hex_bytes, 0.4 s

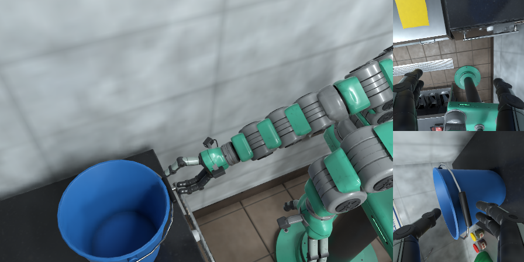R -24 847 494, -86 44 -24, 45 89 1, 64, tips 0 -41 146, 12 40 146, -12 40 146. L 264 788 320, 0 100 0, -23 0 97, 126, tips 0 75 145, 12 -74 147, -12 -74 147. Camera 1949, 3 79 62, 100 -4 0

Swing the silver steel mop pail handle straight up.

7C07D69327FF7FF8177E0800800800800800800800800800800800800800800800000800800800800800800800800800
